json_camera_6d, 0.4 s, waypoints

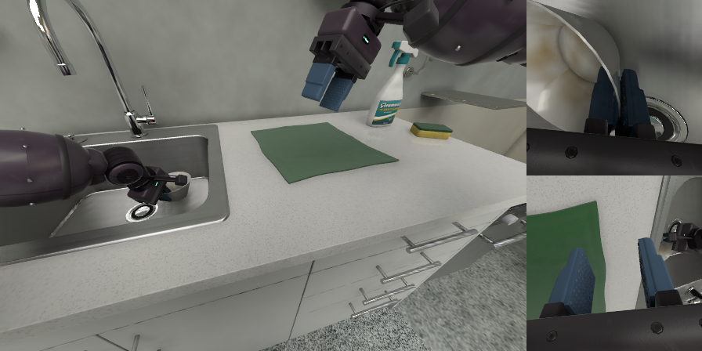R 103 -136 304, -37 86 36, -79 -9 -61, 42. L -309 64 554, 8 50 86, -17 86 -48, 7. Camera 1157, 0 -81 -58
{"right": {"position": [0.103, -0.136, 0.304], "rotation": [0.492, 0.508, -0.707, -0.787, -0.087, -0.610], "gripper": 0.042}, "left": {"position": [-0.309, 0.064, 0.554], "rotation": [0.983, 0.110, -0.150, -0.169, 0.861, -0.479], "gripper": 0.007}}

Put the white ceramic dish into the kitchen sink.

{"right": {"position": [0.103, -0.135, 0.304], "rotation": [0.492, 0.508, -0.707, -0.787, -0.087, -0.610], "gripper": 0.042}, "left": {"position": [-0.309, 0.074, 0.561], "rotation": [0.983, 0.117, -0.145, -0.173, 0.860, -0.480], "gripper": 0.004}}
